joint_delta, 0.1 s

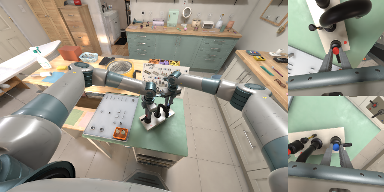R joints 76 20 -96 78 -101 77 33, 661 -87 119, -1 -1 -100, 47 -88 0, 23. L joints 79 22 -105 103 -105 74 30, 532 55 120, 0 1 -100, -82 -57 0, 24. Torso joints 854. Base. Head 10 48. Camera 133 14 777, 66 12 -75, 17 -98 0

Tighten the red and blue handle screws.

R485501527500481514869477 L525492465499513465134476 B500500500
